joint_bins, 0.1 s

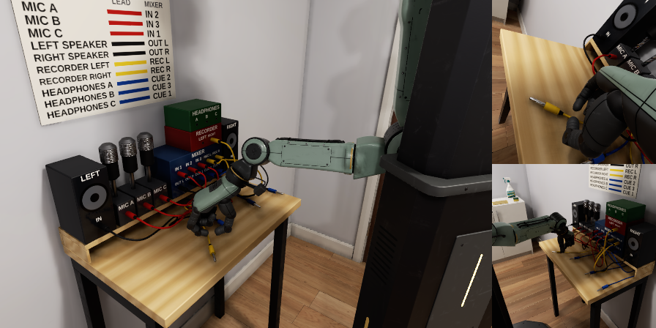R joints -55 -13 99 20 -54 -35, 241 358 27, 1 0 -100, 13 99 0, 5, tips 23 39 129, 24 74 130, 8 53 90, -14 49 80. Torso joints 789. Base. Camera -464 469 539, 88 -25 -39, -27 -96 2

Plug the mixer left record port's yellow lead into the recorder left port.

127 129 127 129 127 126 11 128 128 128 128 128 128 128 128 128 128 128 128 128 128 128 128
